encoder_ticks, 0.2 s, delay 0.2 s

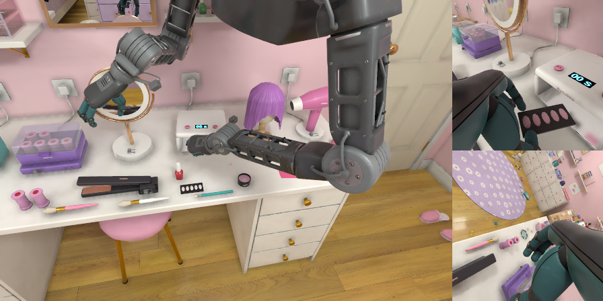R joints 6 23 -48 126 -21 -97 31, 397 -125 298, 6 -39 -92, 99 12 1, 60, tips 15 9 124, 24 84 125, 6 84 125, -10 40 66. L joints -5 28 -72 101 10 -27 33, 120 -85 88, -33 -34 -88, -71 71 -1, 22, tips 17 -21 107, 17 -71 108, 6 -45 63, -10 -43 56. Torso joints 650. Base. Camera 438 561 730, -40 -63 -66, -86 51 4
2117,2310,1500,3487,1807,939,2406,60,15,9,124,24,84,125,6,84,125,-10,40,66,1990,2371,1230,3201,2166,1738,2424,22,17,-21,107,17,-71,108,6,-45,63,-10,-43,56,650,0,0,2048

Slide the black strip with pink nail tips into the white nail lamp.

2117,2310,1499,3487,1806,939,2406,60,14,8,124,24,84,125,6,84,125,-10,40,66,1785,2290,1394,3220,1941,1735,2527,7,17,-28,105,18,-63,106,6,-45,63,-10,-43,56,650,0,0,2048
